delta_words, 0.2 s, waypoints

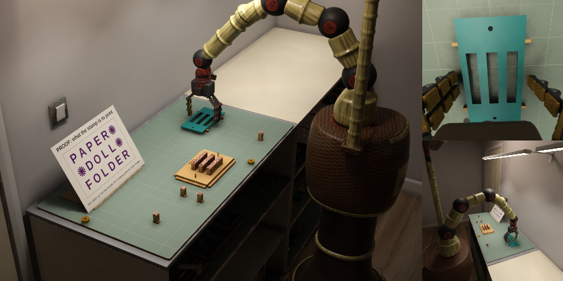R -34 1287 2362, 0 100 0, -87 0 49, 122. Base. Camera 2228, 0 51 86, 100 0 0

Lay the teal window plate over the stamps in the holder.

R right 0 close 20 B500500500
